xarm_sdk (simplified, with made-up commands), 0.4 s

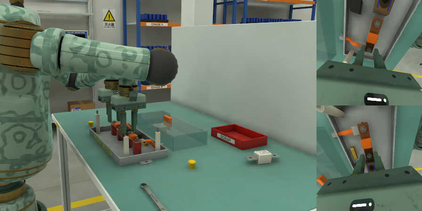R 406 -50 72, 0 0 -100, -100 -3 0, 26. L 407 105 72, 0 0 -100, -100 -4 0, 26. Base. Camera 23 -1006 392, 45 86 -22, 89 -46 0
right.set_servo_cartesian([406.1, -50.2, 72.1, 179.9, -0.2, -88.2])
right.set_gripper_position(201)
left.set_servo_cartesian([406.6, 105.0, 72.2, -180.0, -0.1, -87.8])
left.set_gripper_position(201)
base.move(0.0, 0.0, 0.0)

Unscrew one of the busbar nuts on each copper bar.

right.set_servo_cartesian([406.0, -50.2, 67.3, 179.8, -0.2, -90.4])
right.set_gripper_position(0)
left.set_servo_cartesian([406.4, 105.2, 67.1, -180.0, 0.1, -90.3])
left.set_gripper_position(1)
